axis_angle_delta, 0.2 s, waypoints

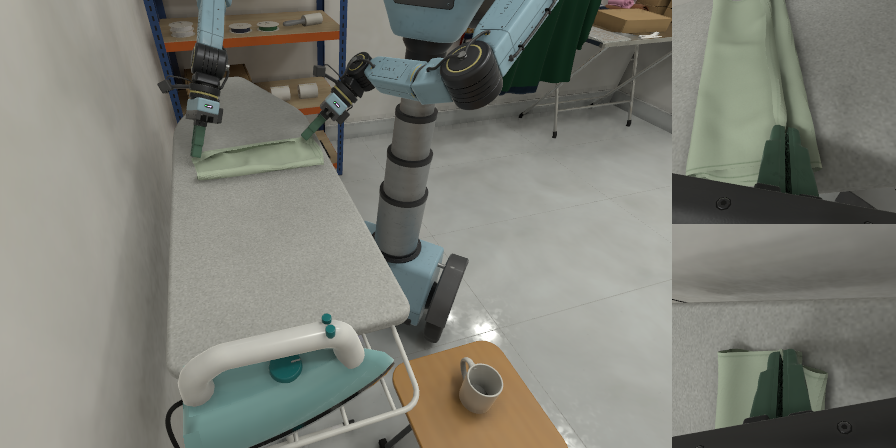R 487 -383 909, 55 8 -83, -43 -83 -36, 2. L 284 -199 910, 57 -48 -67, -81 -47 -35, 2. Camera 1042 282 1379, -67 -35 -65, -47 88 1

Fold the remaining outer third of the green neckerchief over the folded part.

right position: 0.0 0.0 0.0; rotation: 0.72 -0.69 0.03 0.1; gripper: 2.0
left position: 0.0 0.0 0.0; rotation: 0.72 -0.69 -0.06 0.4; gripper: 2.0
